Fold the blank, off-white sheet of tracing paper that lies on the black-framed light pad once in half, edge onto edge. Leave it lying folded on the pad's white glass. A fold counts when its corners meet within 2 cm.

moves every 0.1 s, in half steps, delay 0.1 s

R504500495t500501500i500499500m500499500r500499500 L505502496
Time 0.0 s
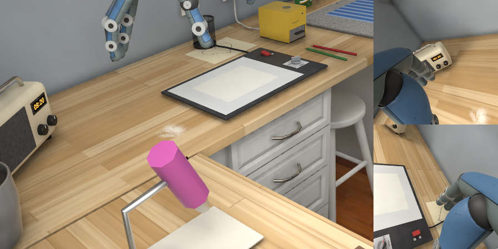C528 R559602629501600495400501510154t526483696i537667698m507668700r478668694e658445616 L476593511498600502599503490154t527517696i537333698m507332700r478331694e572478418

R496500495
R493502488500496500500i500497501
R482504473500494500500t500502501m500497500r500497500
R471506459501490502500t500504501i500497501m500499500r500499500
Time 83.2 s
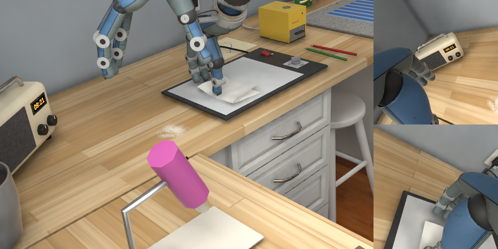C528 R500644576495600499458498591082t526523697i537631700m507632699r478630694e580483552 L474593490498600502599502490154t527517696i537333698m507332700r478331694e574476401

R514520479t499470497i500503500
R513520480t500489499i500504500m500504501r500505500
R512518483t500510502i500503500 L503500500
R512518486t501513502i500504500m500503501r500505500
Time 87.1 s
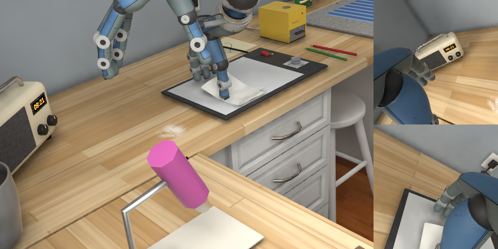C528 R502643573494600504457494590111t526505698i537642700m507642699r478642694e582483545 L474593490498600502599502490154t527517696i537333698m507332700r478331694e574476401

R494502522t500507500
R493502520
R493502520
R492502519t500505501
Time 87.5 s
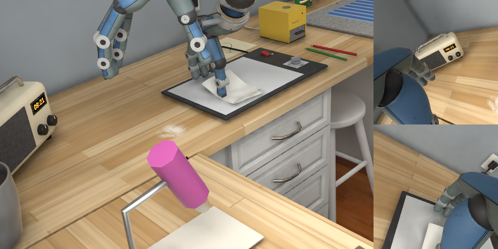C528 R501643576494600504457494590108t526508698i537642700m507642699r478642694e581483546 L474593490498600502599503490154t527517696i537333698m507332700r478331694e574476401

R493502520
R493502518t501505501
R493502518
R493502518
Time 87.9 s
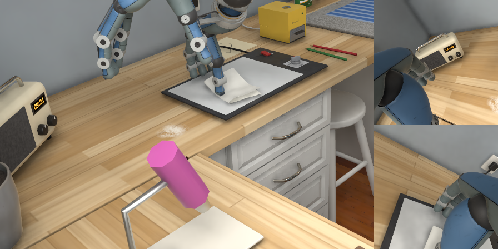C528 R500643579495600504457494590108t526508698i537642700m507642699r478642694e581484548 L474593490498600502599503490154t527517696i537333698m507332700r478331694e574476401

R495502516
R495502514
R497502510
R499502508
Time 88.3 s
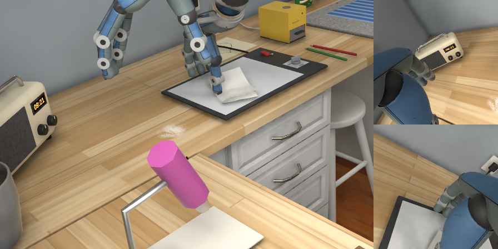C528 R499643581494600505457493590107t526509698i537642700m507642699r478642694e580484549 L474593490498600502599503490154t527517696i537333698m507332700r478331694e574476401

hold
Rt501503500
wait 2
R502502499
R502498499t500502499
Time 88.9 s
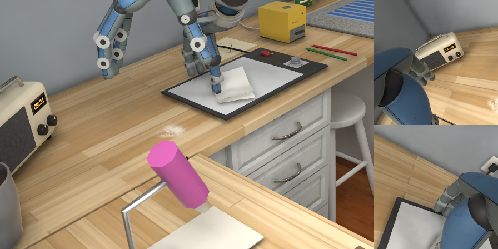C528 R498643582494600505457493590107t527509698i537642700m507642699r478642694e580484549 L474593490498600502599502490154t527517696i537333698m507332700r478331694e574476401

R502492499
R502486499
R504478495t499498500
R504472492501498502500t499499500i500498500m500498500r500498500
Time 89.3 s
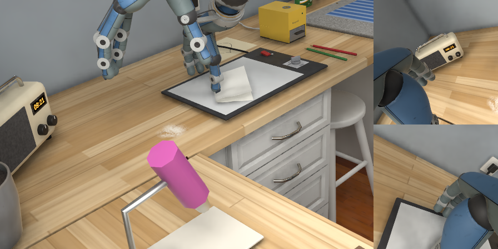C528 R498642582494600506457492590105t527511697i537642700m507642699r478642694e581484549 L474593490498600502599502490154t526517696i537333698m507332700r478331694e574476401

R506470488500492500500
R507468487500486500500t500503500i500496500m500496500r500497500
R509466483499480498500t500505500i500498500m500499500r500494500
R513464480497476500500t500509500i500496500m500499500e493502538
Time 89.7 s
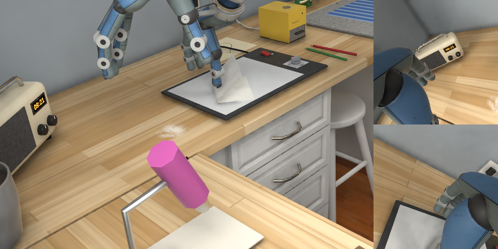C528 R499637581494600506455492589104t526510697i537639700m507640699r478640694e583480548 L474593490498600502599502490154t527517696i537333698m507332700r478331694e574476401

R516464475496472498500t500501500i500499500r500495500e495500539
R518464471496470498500t500504500i500496500m500498500r500496500e496498541
R522466466496466495500t500503500i500496500m500497500
R524468462498464497500t500505500i500494500m500491500r500495500
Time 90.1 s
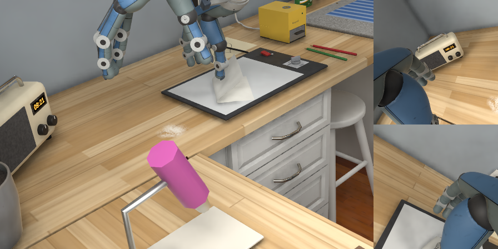C528 R501631578494600503441494580095t526516697i537636700m507638699r478633694e590472548 L474593490498600502599502490154t527517696i537333698m507332700r478331694e574476401

R525472461496462495500t500505500i500495500m500489500r500495500e495498536
R527476459496462495500t500504500i500491500m500488500r500495500e492500542
R528480458496460495500t500504500i500495500m500495500r500495500e489502551
R531484461495460496500t500507500i500492500m500495500r500495500
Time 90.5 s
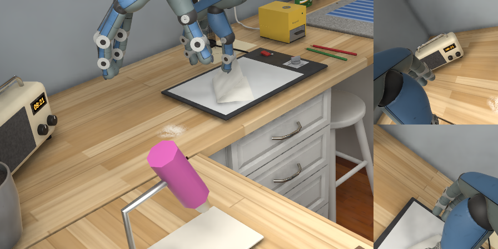C528 R504627573496600501427497568081t527521697i537629700m507627699r478629694e594467548 L474593490498600502599502490154t527517696i537333698m507332700r478331694e574476401

R534492462495460496500t500509500m500495500r500495500
R532494466494460495500t500510500i500492500m500491500r500491500e479514549
R531498469494460495500t500509500i500495500m500495500r500494500e476518551
R528500474495460494500t500505500i500492500m500492500r500491499e473522553
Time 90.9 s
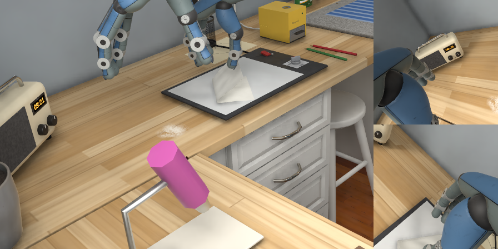C528 R507624567498600499414499550065t527530698i537621700m507620699r478622694e598462556 L474593490498600502599502490154t527517696i537333698m507332700r478331694e574476401

R525502476494460495500t500507500i500495500m500495500e471528557
R523506480494462495500i500492500m500492500r500494500e467534555
R519508485494462495500t500508500i500495500r500495500e466538551
R516510491495464494500i500492500m500495500r500495500e464540545
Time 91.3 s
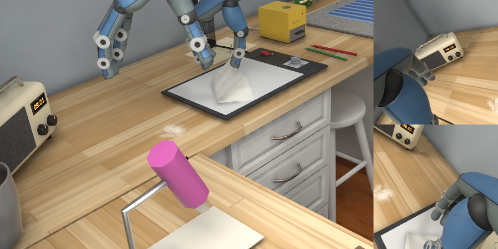C528 R509623562501600496404502529049t527538698i537613700m507612699r478613693e599460570 L474593490498600502599503490154t527517696i537333698m507332700r478331694e574476401

R512510493495466494500t500502500i500495500m500495500r500495500e462542539
R509508496495468496500t499505500i500495500m500495500r500495500e461544532
R507508500495470496500t499502500i500495500m500495500r500495500e461544525
R507508502496472498500t500507500i500495500m500495500r500495500e462544519
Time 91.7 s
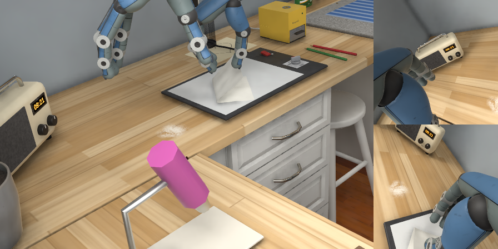C528 R510623560504600495401505510037t527543698i537605700m507605699r478607694e599462582 L474593490498600502599503490154t527517696i537333698m507332700r478331694e574476401

R507508502496474498500t500503500i500495500m500495500r500495500e460542513
R504506502496478498500t500503500i500496500m500496500r500496500e460540503
R504504502t500503500r500497500
Rt500501500i500499500m500499500
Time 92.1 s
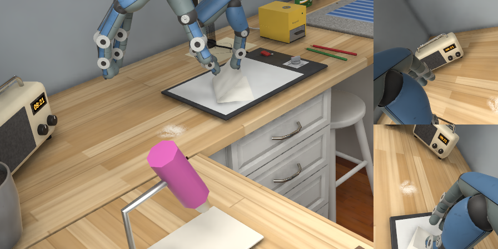C528 R510624560507600494400506494026t527548698i537599700m507599699r478601694e599463589 L474593490498600502599503490154t527517696i537333698m507332700r478331694e574476401

R504502502500498500500t500505499i500497499m500499499
Rt499500500i500499500m500499500
Rt500504499i500497499m500499500
Rt501508498i500496499m500498500
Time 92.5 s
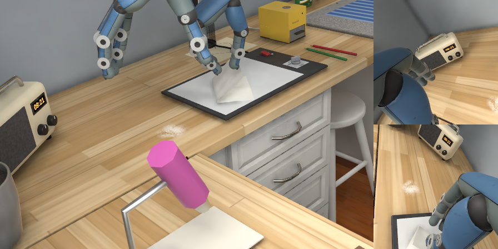C528 R510624560507600493401507491020t527551697i537597699m507598699r478599694e600464591 L474593490498600502599502490154t527517696i537333698m507332700r478331694e574476401

Rt500501500i500501500m500501500
Rt500502500i500499500m500499500
Rt499495502i500504501m500502500
R505504504
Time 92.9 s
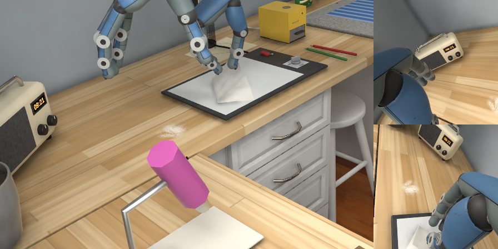C528 R510624560507600493401507491016t527554697i537596699m507597699r478599694e600464591 L474593490498600502599502490154t527517696i537333698m507332700r478331694e574476401

hold
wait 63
R503504500
R501508502
R498512501500502500500
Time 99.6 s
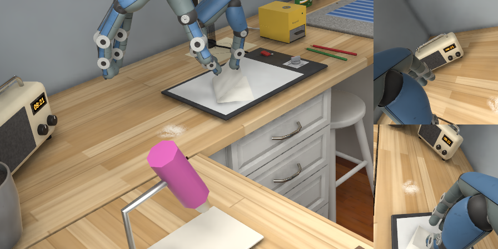C528 R510624560507600493401507491021t526551698i537598699m507599699r478599694e599464591 L474593490498600502599502490154t527517696i537333698m507332700r478331694e574476401

R497518500
R497522500
R497526500502502499500
R497532500
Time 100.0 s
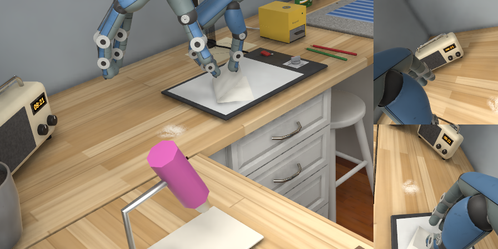C528 R509626560507599493401507491021t526551698i537598699m507599699r478599694e598466591 L474593490498600502599503490154t527517696i537333698m507332700r478331694e574476401

R497534500502504499500
R500536500
R503538500501504502500
R507538500501504502500
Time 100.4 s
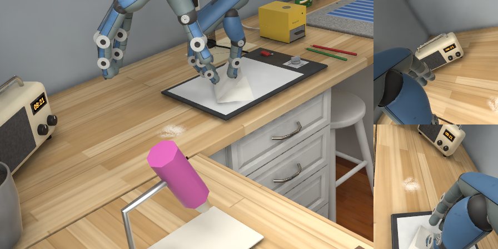C528 R508631560508599494401508493021t526551698i537598699m507599699r478599694e595469591 L474593490498600502599503490154t527517696i537333698m507332700r478331694e574476401

R508538501
R511536502500504500500
R511534502
R512530503
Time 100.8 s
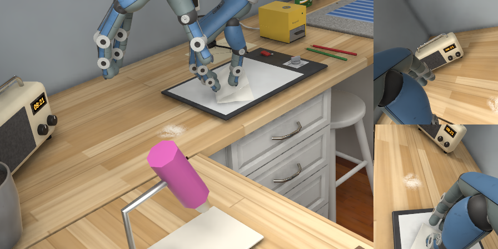C528 R508636560508600494400507494021t526551698i537598699m507599699r478599694e592474594 L474593490498600502599503490154t527517696i537333698m507332700r478331694e574476401

R512526503500502500500
R511522502
R511518502502502499500
R510516503
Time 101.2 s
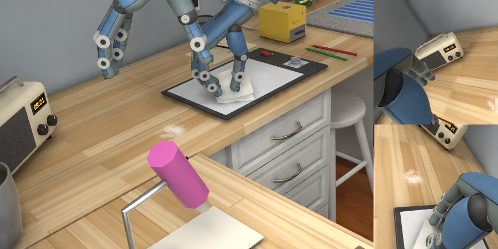C528 R510640560508600494400507495021t526551698i537598699m507599699r478599694e590477597 L474593490498600502599503490154t527517696i537333698m507332700r478331694e574476401

hold
hold
hold
R504504502500502500500
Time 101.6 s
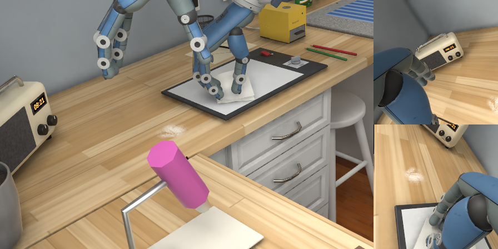C528 R510642560508600494400508496021t526551698i537598699m507599699r478599694e589478597 L474593490498600502599502490154t527517696i537333698m507332700r478331694e574476401

hold
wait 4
R508504504
hold
hold
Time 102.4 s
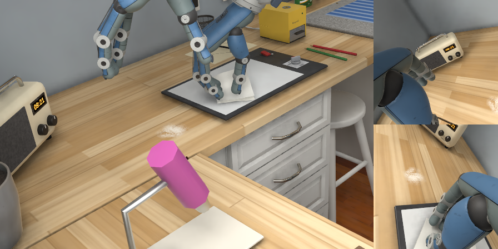C528 R510642560508600494400508496021t526551698i537598699m507599699r478599694e589478597 L474593490498600502599502490154t527517696i537333698m507332700r478331694e574476401

hold
hold
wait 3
R504506502
R504508502
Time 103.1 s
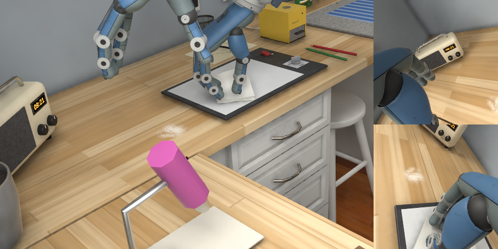C528 R510642560508600494400508496021t526551698i537598699m507599699r478599694e589478598 L474593490498600502599502490154t527517696i537333698m507332700r478331694e574476401

R506510501
R507512502
R507512502
R507514502
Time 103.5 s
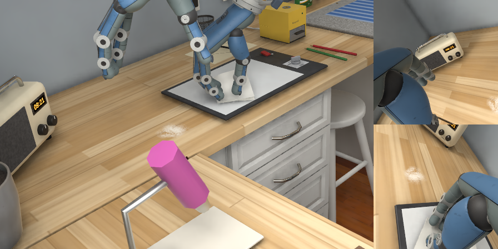C528 R510643560508600494400508496021t526551698i537598699m507599699r478599694e589479598 L474593490498600502599502490154t527517696i537333698m507332700r478331694e574476401

R507514502
R507514502
hold
R508510504
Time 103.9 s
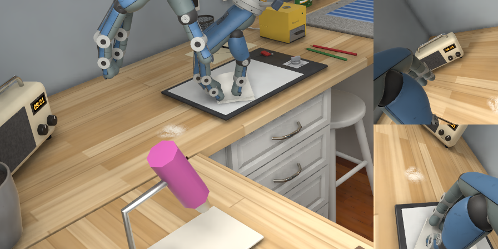C528 R510643560507600494400507496020t526551698i537597699m507599699r478599694e588480599 L474593490498600502599503490154t527517696i537333698m507332700r478331694e574476401

R508510504500498497500i500502501m500500501
R509510506500494497500
R509510506502492499500i500503501
R510510507502490499500
